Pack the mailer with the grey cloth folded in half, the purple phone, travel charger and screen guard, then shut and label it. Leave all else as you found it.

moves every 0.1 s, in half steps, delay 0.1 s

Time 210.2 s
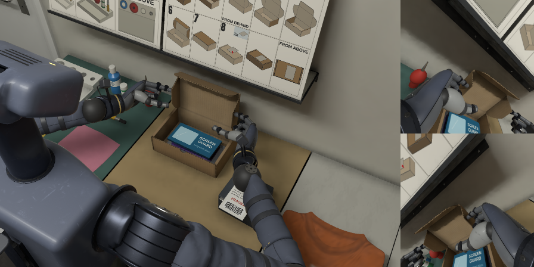C549 R519741468439521577578500562043t515506626i515585627m507543572r491540564l478539557e545723338 L472741495597521486485500401031t516485627i516421628m507457570r490460562l479461555e348729448

R509498505t500498499i500502499r499501498e508490507 L500496512t500494499i501506499m500500497l500500498
Rt500500499i500500499l500500499 Lt500492497i501508497m500500497r500499497l500499498
Rt500495499i500508499m500500505r500501504l500500503 Lt499512498i499488497m499500506r499498505l500500506
Rr500501504 Lt499523499i498474497m500500506r500500508
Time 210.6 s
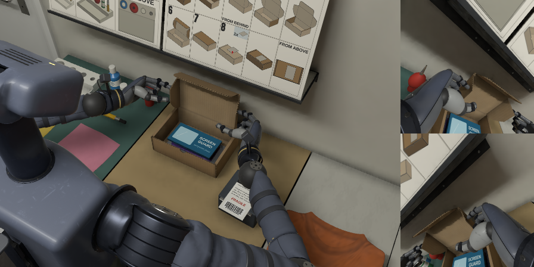C549 R521740469438521576577500563045t515504625i515586626m507543569r490541561l478540555e547721340 L472740498596521484484499401021t516478625i516427627m507456566r490460558l479460553e348726451

Rr500500502 Li498472497m500500506
Rr500499501l500500501 Lm500500503r500500502
Rr500499501 Li500500501r500500501
Li501506502
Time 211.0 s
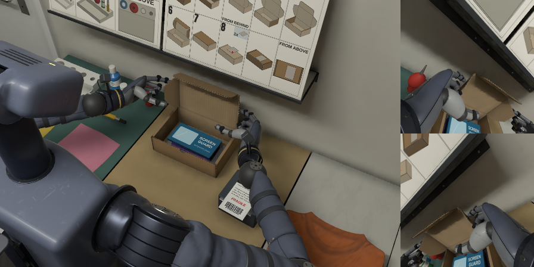C549 R521740469438521576577500563053t515500625i515594625m506543574r490541565l478540558e547721340 L472740497596521484483500401057t515500624i514399623m506457573r490460566l479461559e348726451

Rr500500501l501499501
R500498500
R502498504 L500498504i500502500
R505498507501498498500i500499500 L500498507501500498500t500498500i500503500
